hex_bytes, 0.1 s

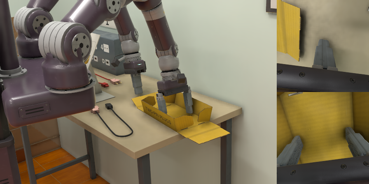R 97 557 1305, 10 98 -18, -87 0 -49, 94. L -36 550 1540, 11 97 -20, -48 23 85, 0. Base. Camera 1374, -2 34 94, 100 7 0

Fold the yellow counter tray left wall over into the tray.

7AA8057EE800800800005800800800800800800FFF800800800
